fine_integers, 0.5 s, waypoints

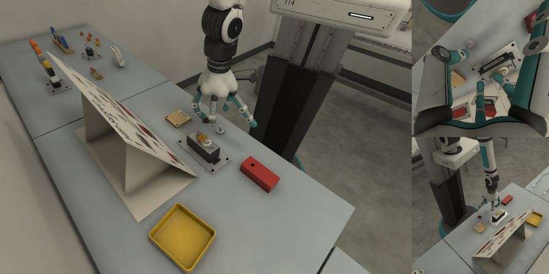R 451 -95 928, 0 0 -100, 98 -19 0, 63, tips 0 -46 147, 113 -37 129, 21 29 147, -21 29 147, -112 -36 129. Base. Camera 862 157 1334, -57 -39 -73, -59 81 3
45107,-9516,92847,24156,20029,5,6259,0,-4638,14690,11262,-3665,12936,2106,2875,14676,-2099,2909,14717,-11239,-3645,12948,0,0,0

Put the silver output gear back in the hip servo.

43446,-9493,92662,24186,20046,-140,2896,0,-2580,14644,11183,-3594,12999,1207,1667,14683,-1142,1617,14684,-11233,-3633,12990,6,1,0
